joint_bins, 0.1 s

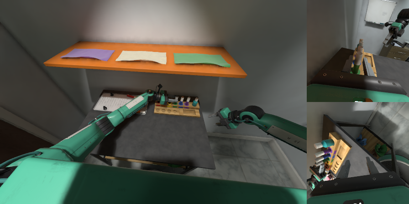R joints 42 76 -63 118 -106 48 85, 513 -342 94, 35 35 -87, -62 -61 -50, 50. L joints 45 10 -53 61 -60 48 -86, 682 -111 93, 9 -98 -17, -100 -9 0, 32. Torso joints 661. Base. Head 6 49. Camera 133 6 669, 65 7 -75, 10 -100 0

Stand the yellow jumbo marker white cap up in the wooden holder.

128 128 128 128 128 128 128 117 127 131 129 131 129 129 129 73 128 128 128 128 128 128
